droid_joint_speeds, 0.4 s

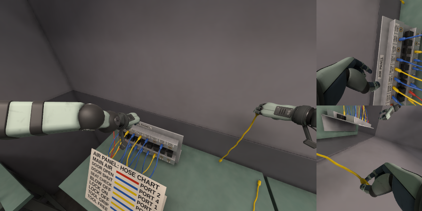R joints 156 79 47 96 41 -22 -148, 557 -399 1294, 81 -16 -56, 26 96 10, 4, tips 14 26 104, 13 48 105, 6 38 53, -8 36 47. L joints 155 36 41 128 43 10 -55, 497 178 1202, 35 32 -88, -77 63 -7, 17, tips 12 -19 105, 13 -60 105, 5 -36 62, -8 -34 55. Torso joints 840. Base. Camera 141 8 1591, 81 9 -58, 11 -99 0

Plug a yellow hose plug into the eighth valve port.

[0.03, 0.00, 0.02, 0.07, 0.03, 0.05, 0.04, 1.00, 0.000, 0.000, 0.000, 0.000, 0.000, 0.000, 0.000, 0.000, 0.000, 0.000, 0.000, 0.000, 0.03, 0.07, -0.03, 0.04, 0.00, 0.01, -0.04, 0.78, 0.000, 0.000, 0.000, 0.000, 0.000, 0.000, 0.000, 0.000, 0.000, 0.000, 0.000, 0.000, 0.000, -0.025, 0.097, -0.163]
